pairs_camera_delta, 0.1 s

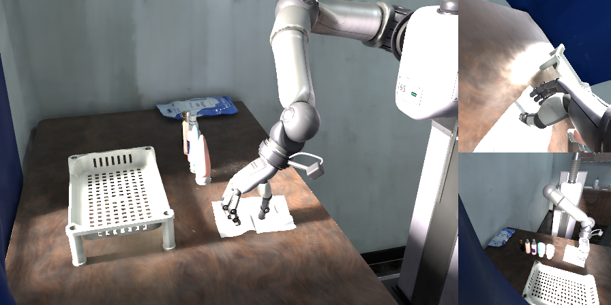R 38 120 888, 2 88 47, -97 14 -21, 35, tips 12 16 104, 18 63 105, 3 63 105, -10 63 102. Camera 1325, 0 -89 -46

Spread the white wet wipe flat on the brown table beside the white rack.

position x=+1 y=+5 z=+2 rotation rx=-0.6 ry=-0.5 rz=+1.0 grip=-1 thumb thumb_x=+0 thumb_y=-1 thumb_z=+0 index index_x=-1 index_y=+0 index_z=+0 middle middle_x=+0 middle_y=+0 middle_z=+0 ring ring_x=+0 ring_y=+0 ring_z=+0
